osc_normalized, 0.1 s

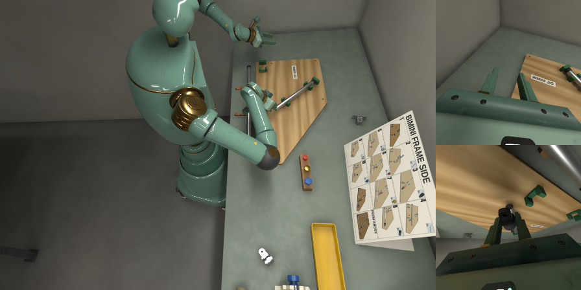R 413 -64 74, 52 23 -82, -44 90 -3, 29. L 536 321 131, 89 5 -45, -1 -99 -13, 41. Base. Camera 133 -798 1026, -1 53 -85, 97 -20 -14

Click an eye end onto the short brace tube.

[0.000, 0.004, 0.000, 0.000, 0.000, 0.000, 0.66, 0.000, 0.000, 0.000, 0.000, 0.000, 0.000, 0.26, 0.000, 0.000, 0.000]
